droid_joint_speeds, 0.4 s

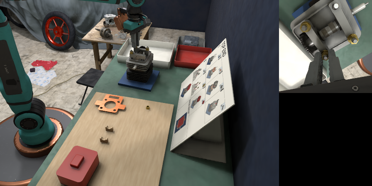R joints -10 -3 103 0 80 -126, 620 96 960, 1 0 -100, -70 -72 -1, 12. Camera 543 -861 1442, 8 77 -63, 100 -10 0

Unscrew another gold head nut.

[0.00, 0.00, 0.00, -0.01, 0.01, -1.11, 0.94]
